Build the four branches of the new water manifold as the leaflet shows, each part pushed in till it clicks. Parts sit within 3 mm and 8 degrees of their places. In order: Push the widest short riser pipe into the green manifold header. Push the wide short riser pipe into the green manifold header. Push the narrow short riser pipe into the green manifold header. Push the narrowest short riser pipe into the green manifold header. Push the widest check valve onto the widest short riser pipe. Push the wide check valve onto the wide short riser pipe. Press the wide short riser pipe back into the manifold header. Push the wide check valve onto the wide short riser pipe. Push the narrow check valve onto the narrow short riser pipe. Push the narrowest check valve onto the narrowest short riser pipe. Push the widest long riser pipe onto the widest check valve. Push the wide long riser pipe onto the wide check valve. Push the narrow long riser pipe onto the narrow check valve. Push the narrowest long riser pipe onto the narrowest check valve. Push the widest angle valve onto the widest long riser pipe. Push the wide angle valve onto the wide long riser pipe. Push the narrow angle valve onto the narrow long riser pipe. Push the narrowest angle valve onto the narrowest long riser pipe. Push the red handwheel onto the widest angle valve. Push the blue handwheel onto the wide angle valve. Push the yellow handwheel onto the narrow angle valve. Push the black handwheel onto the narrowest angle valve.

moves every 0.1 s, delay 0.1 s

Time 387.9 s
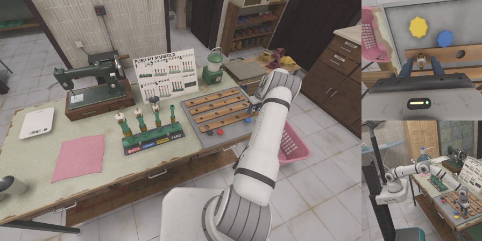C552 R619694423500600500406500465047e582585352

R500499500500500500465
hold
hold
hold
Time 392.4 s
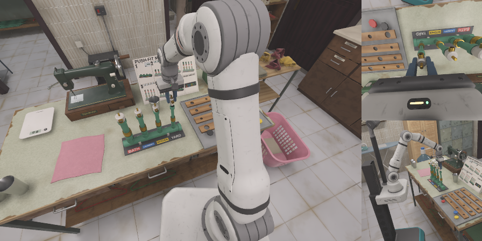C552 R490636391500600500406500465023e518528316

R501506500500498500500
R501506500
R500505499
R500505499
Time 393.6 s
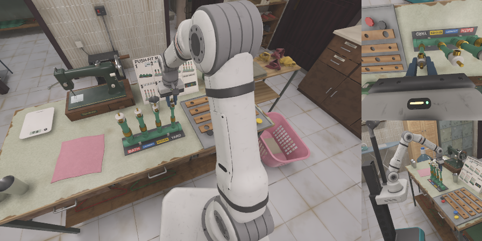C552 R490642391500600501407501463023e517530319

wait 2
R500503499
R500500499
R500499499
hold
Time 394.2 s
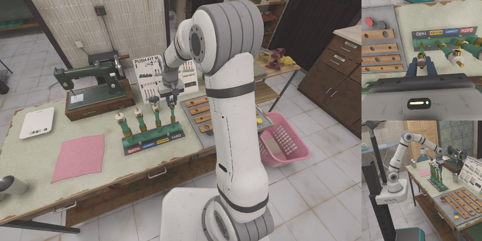C552 R490642391500600501407501463023e518530318

hold
R500499500499500500514
R500499500499500500510
hold
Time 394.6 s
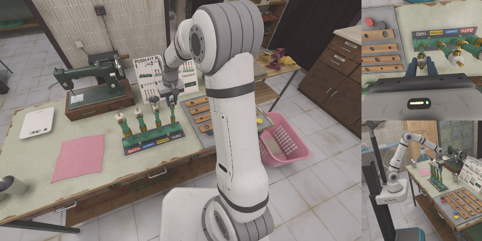C552 R490642391500600500407500463029e518530318

hold
R500493500500500500526
R500481499
R504472499
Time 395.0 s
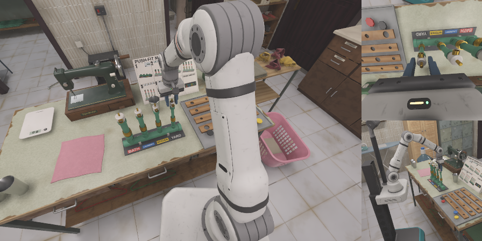C552 R490640391500600500407500463033e518530318

R510471499499498500500
R522480498499496500500
R535493497499494500500
R545507496498493500500
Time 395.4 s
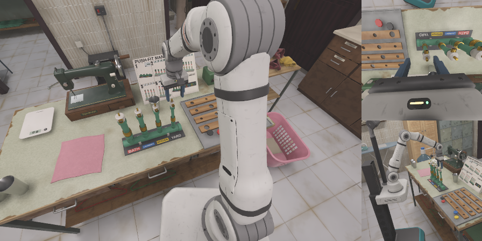C552 R496630390500600500408500460062e521526313

R549516496498492499500
R550522496498492499500
R550525495498492499500
R549527495499492499500
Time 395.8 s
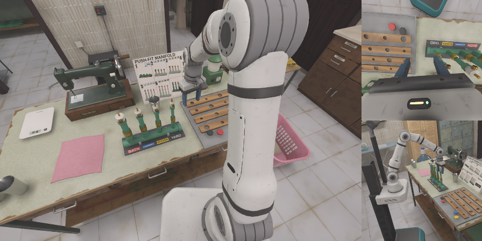C552 R516637388501600497413499450062e528525313

R548529496499492498500
R546530496499493498500
R545532496499493498500
R543534496499493499500
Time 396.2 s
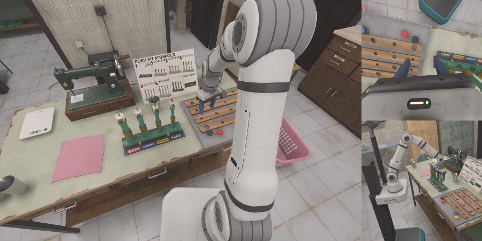C552 R536650386503600495419499441062e535528319

R542537496499493499500
R538539497499494498500
R534542497499495498500
R528545498499495499500
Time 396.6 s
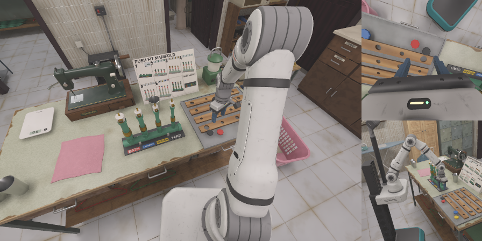C552 R553665385505600494425500433062e543534327

R521546498
R513540499500498499500
R506531500
R502520500
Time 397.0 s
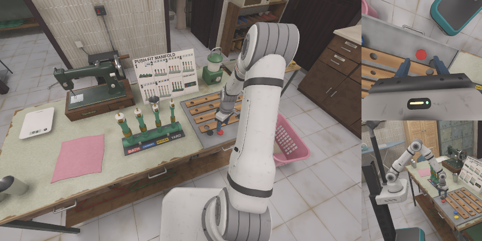C552 R561683384506600493428499430062e549544338

hold
hold
hold
hold
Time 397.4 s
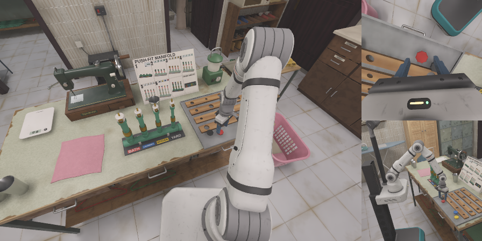C552 R561687384506600493429500430062e550547341

R499507502
R498513503501500500500
R498518502
R499518500
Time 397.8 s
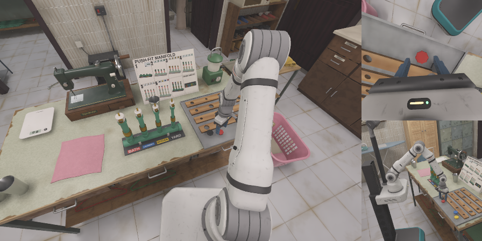C552 R560690385506600494428500430062e550549343

R500518499
R500516500
R500510500
hold
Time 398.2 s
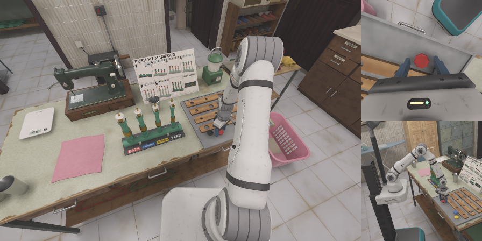C552 R560698384506600494429500430062e550554347

hold
R500499500500500500465
hold
hold
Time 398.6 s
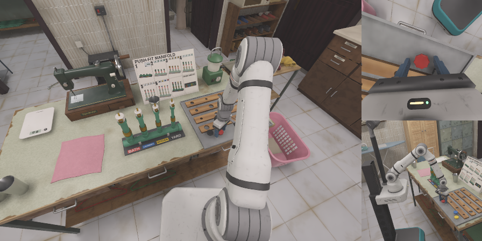C552 R560698384506600494429500430060e550555347

R500500500
hold
hold
hold
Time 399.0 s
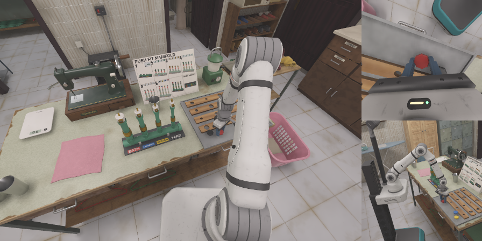C552 R560698385506600494429500430037e550555347

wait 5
R500501500
hold
hold
R499488499
R495474499
R483461497
R471458495
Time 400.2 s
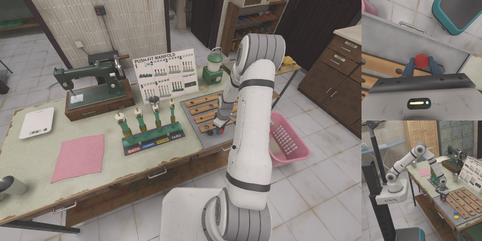C552 R560693384506600494429500430036e549551344

R462458495
R459460494
R458461494
R457462494
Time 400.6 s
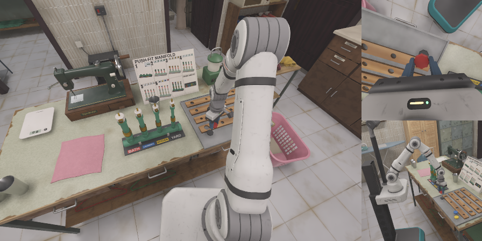C552 R545676383507600494429501430036e540539334

R456462494
R456463494
R456464494
R456464494
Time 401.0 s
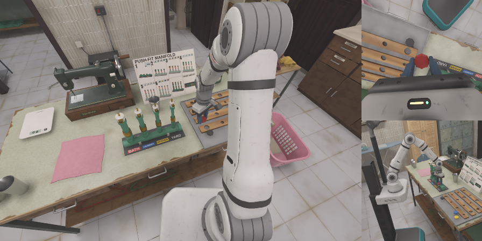C552 R527660380507600494429501430036e531531323

R455465494
R454466493
R452468494
R452470494
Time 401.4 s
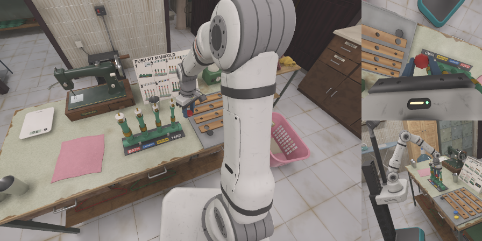C552 R508645378507600494429501430036e524526313

R451471494
R450472493
R449474493
R448476493
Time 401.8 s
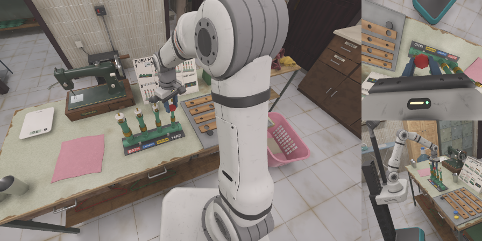C552 R488633375507600494428501430036e518524307

R447478493
R447480493
R446483493
R445485493
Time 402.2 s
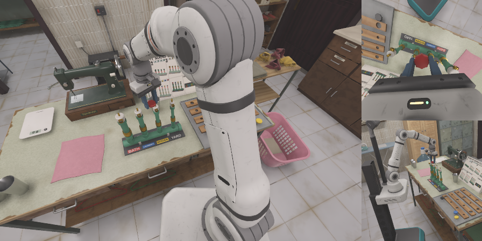C552 R466623373506600494428500430036e510525306

R444489493
R445495493
R451505494
R460515495
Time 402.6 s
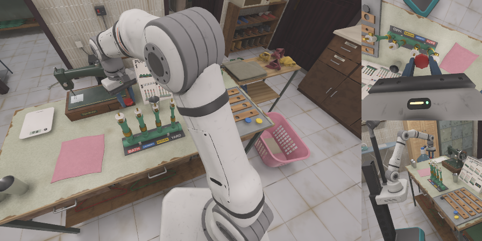C552 R443619370507600494428500430036e499531308

R476521496
R490522498
R498514500
R500505500
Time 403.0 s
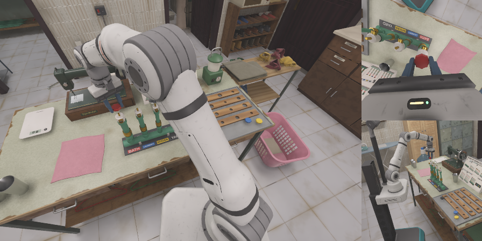C552 R431626368506600494428500430036e492536311

hold
hold
R500500500
R500502500
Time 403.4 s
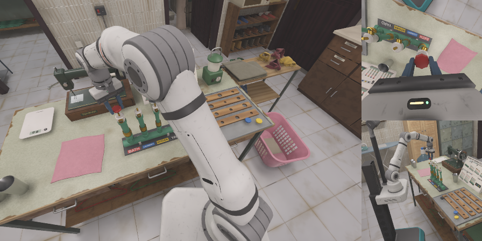C552 R431628368506600494428500430036e491537311

R499505500
R499506499
R499506499
R500505500
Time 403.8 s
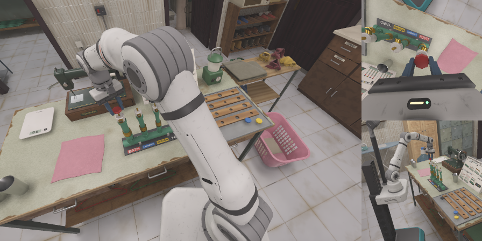C552 R431630368506600494428500430036e491537311

R500505500
R500505500
R500505500
R500505500
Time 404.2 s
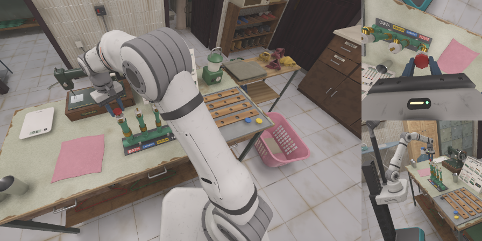C552 R431632368506600494428500430036e490538312

R500505500
R500505500
R500505500
R500507500
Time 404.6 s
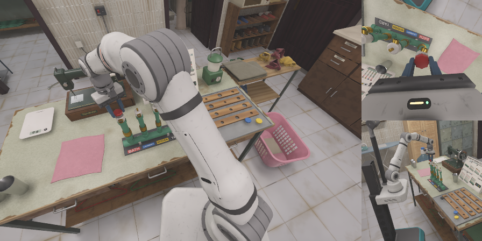C552 R431633368506600494428500430036e489538312

R500508500
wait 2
R500504500
R500501500
R500500500
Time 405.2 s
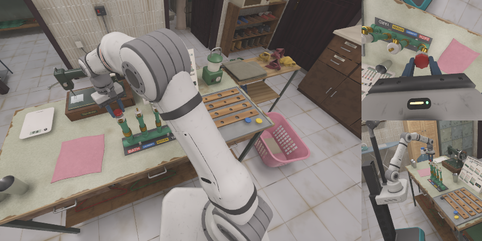C552 R431633368506600494428500430036e489538312

hold
hold
R500500500500500500514
R500500500500500500510
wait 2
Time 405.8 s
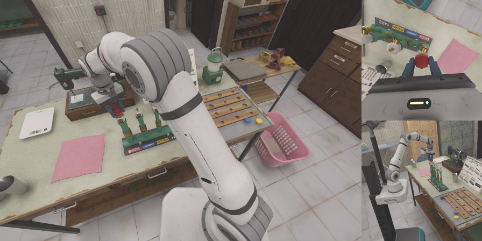C552 R431633368506600494428500430037e490538312

hold
hold
R500493500500500500515
R500481500
R506473501
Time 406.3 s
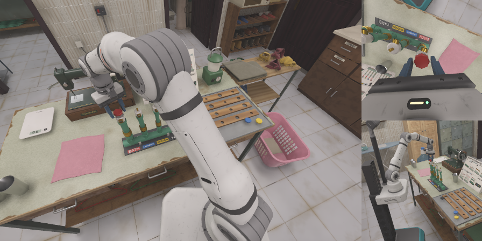C552 R431633368506600494428500430046e490538312

R516474503500501500500
R530482507500502500500
R544490510500503500500
R553497512500503501500
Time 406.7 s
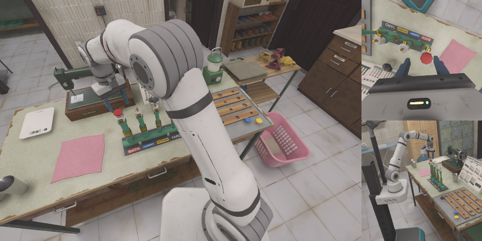C552 R437623370506600494428500431061e496533310

R556502512501504501500
R556504512501504500500
R556505512501504500500
R556506513500504500500
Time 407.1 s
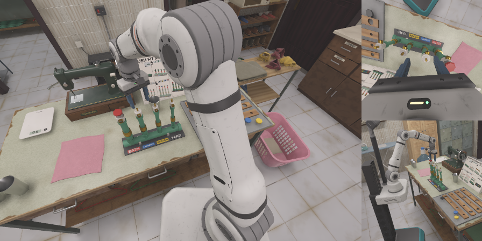C552 R460623374504600495424500435061e508527308

R556506513500504500500
R555506513501504500500
R555507512501504500500
R555509512501504500500
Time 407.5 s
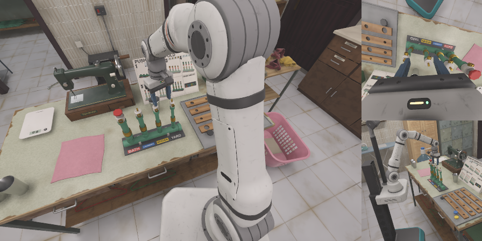C552 R483625380503600495420499439061e518524307

R555511513501503500500
R555512513501503500500
R555513512501504500500
R554514512501504500500
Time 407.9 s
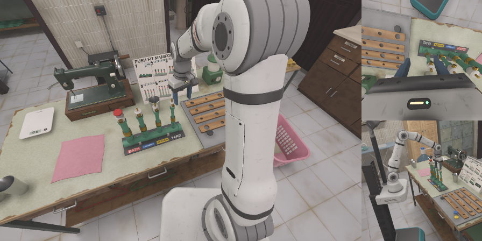C552 R506630385502600496418499443061e526523309

R553515512500504499500
R553517513500504499500
R553518513501504500500
R553519512501503500500
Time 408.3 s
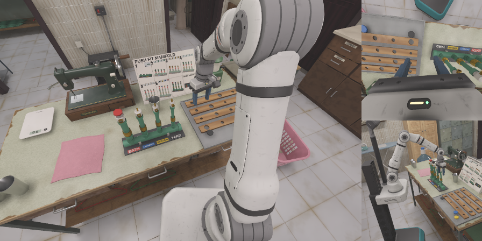C552 R528636390502600496414499448061e534525314

R552520512501503500500
R552521512501503500500
R552522512501504500500
R551523512501504499500
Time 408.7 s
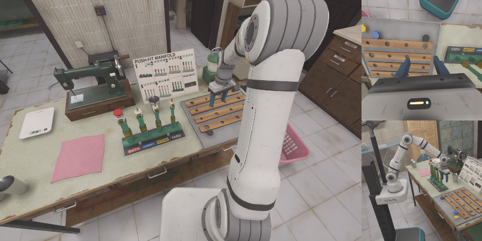C552 R550645394500600497412499452061e543530321

R550524512501504499500
R550525512501503500500
R550526512501503500500
R550527512501503500500
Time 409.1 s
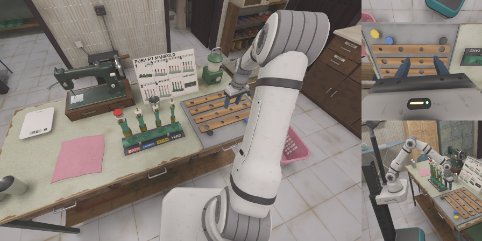C552 R572655399500600498410499457061e554537330

R548528512501504500500
R547530511501504500500
R546533511501503499500
R541536510501502499500
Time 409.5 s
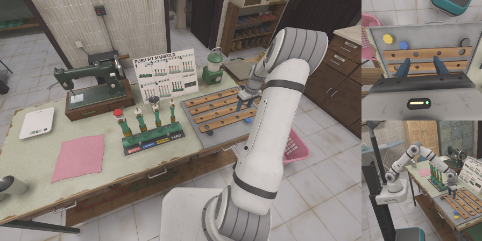C552 R592667404499600499408499462061e566548337

R535538508501502500500
R525536506501502500500
R514530503
R505520501
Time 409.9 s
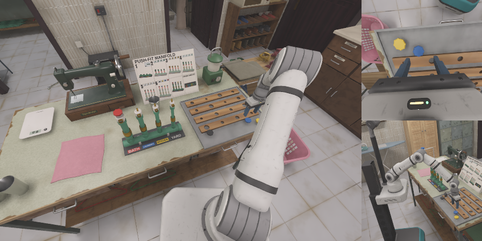C552 R607682407499600499407499464061e575562344

R501509501
hold
hold
hold
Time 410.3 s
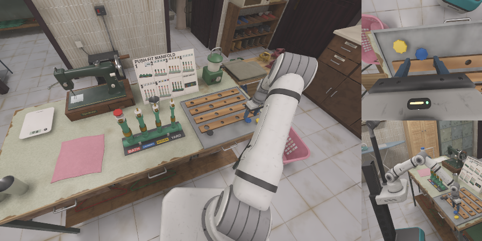C552 R608687407500600500406500465061e577566346

hold
R500506499
R501514498500501500500
R501518498
R501518499
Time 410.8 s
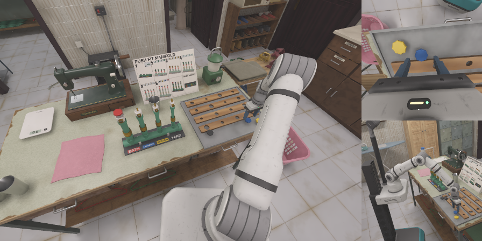C552 R608690407500600500406500465061e578567346

R500516499
R500515499
R500509500
hold
